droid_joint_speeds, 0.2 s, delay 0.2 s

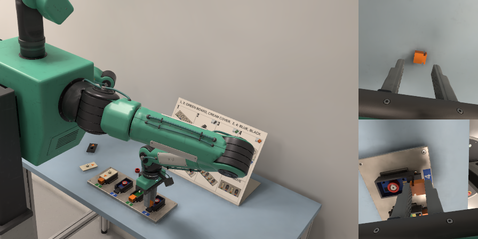R joints 71 68 -122 138 -135 65 -8, 285 -292 59, 0 0 -100, -100 1 0, 21. L joints 69 40 -95 90 -107 72 51, 599 223 57, 0 0 -100, 4 100 0, 44. Torso joints 801. Base. Camera -720 -1057 1126, 72 48 -49, 59 -80 8

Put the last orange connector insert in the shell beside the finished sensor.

[-0.04, -0.02, -0.01, -0.04, -0.03, -0.03, 0.01, 1.00, -0.13, -0.05, -0.03, -0.14, -0.08, -0.13, -0.05, 0.60, 0.000, 0.000, 0.000, 0.00]
